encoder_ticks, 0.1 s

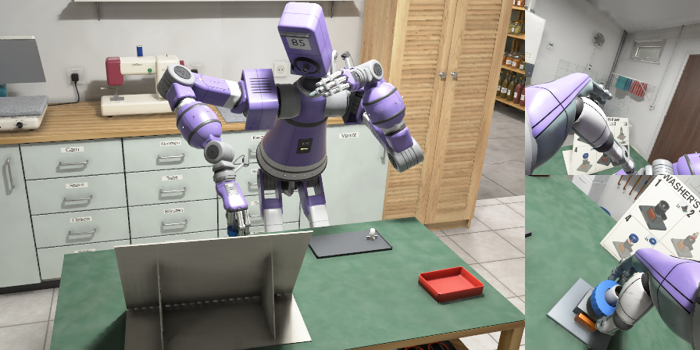R joints -10 118 13 112 -108 24 -137, 510 -327 917, 0 1 -100, 98 20 0, 63, tips 14 7 125, 24 84 126, 6 84 125, -10 42 57. L joints 93 11 -26 132 45 -82 82, 424 -89 1287, 9 -91 -41, -89 10 -44, 96, tips 15 12 123, 21 -106 124, 4 -106 125, -13 -107 122. Torso joints 403. Base. Camera 1862 -552 1650, -90 20 -38, 20 98 2
1934,3387,2199,3325,820,2319,493,63,14,7,125,24,84,126,6,84,125,-10,42,57,3104,2169,1753,3546,2562,1121,2976,96,15,12,123,21,-106,124,4,-106,125,-13,-107,122,403,0,0,2048

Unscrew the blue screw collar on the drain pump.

1932,3388,2203,3326,812,2327,507,75,15,2,125,24,92,126,6,93,125,-10,40,63,3104,2169,1753,3546,2562,1120,2977,96,15,12,123,21,-106,124,4,-106,125,-13,-107,122,403,0,0,2048
